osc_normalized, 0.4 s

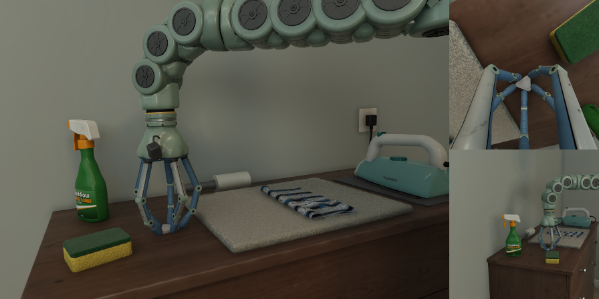R 534 399 11, 0 0 -100, 97 26 0, 29, tips 0 -19 190, 24 -8 191, 13 17 190, -13 18 190, -24 -8 191. Camera -73 522 241, 92 -38 -13, -39 -92 -4

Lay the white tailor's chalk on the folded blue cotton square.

[-0.001, 0.000, 0.078, 0.000, 0.000, 0.000, 0.85, 0.000, 0.000, 0.000, 0.000, 0.000, 0.000, 0.000, 0.000, 0.000, 0.000, 0.000, 0.000, 0.000, 0.000, 0.000]
